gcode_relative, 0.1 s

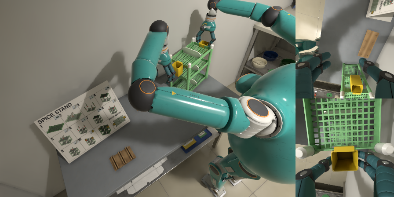R 593 -172 247, -4 18 -98, 97 23 0, 50, tips 0 -34 145, 12 34 146, -12 34 147. L 418 279 339, -1 0 -100, 97 22 -1, 66, tips 0 43 146, 12 -41 147, -12 -41 147. Base. Camera -89 596 883, 60 -26 -76, -52 -85 -12

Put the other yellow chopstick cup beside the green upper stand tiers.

T1 G91 G1 X0.0 Y0.0 Z0.0 A0.0 B0.0 C0.0 S51.3
T2 G91 G1 X0.0 Y0.0 Z0.0 A0.0 B0.0 C0.0 S66.4
